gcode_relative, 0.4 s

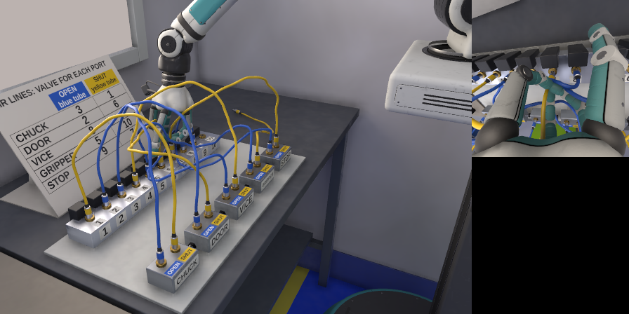R 672 250 957, 3 16 -99, -88 -47 -10, 0, tips 0 -7 133, 89 -29 145, 4 3 131, -6 8 132, -89 -29 146. Base. Camera 51 1040 1442, 42 -77 -47, -88 -47 -1

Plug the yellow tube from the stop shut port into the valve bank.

G91 G1 X0.2 Y0.1 Z-1.9
